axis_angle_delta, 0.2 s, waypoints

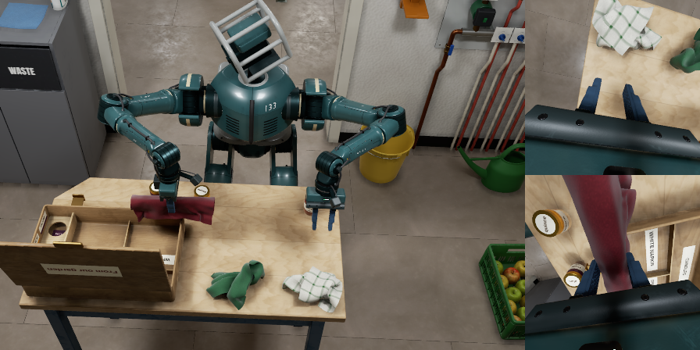R 477 -228 156, 1 0 -100, 100 0 1, 42. L 533 226 144, 34 -1 -94, -1 -100 1, 36. Base. Camera 1600 26 1586, -66 1 -75, -2 100 3

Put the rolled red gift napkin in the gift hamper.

right position: 0.0 0.0 0.0; rotation: 0.21 0.98 -0.02 0.1; gripper: 3.6
left position: 0.0 0.1 0.0
base: 0.4 -0.4 0.0
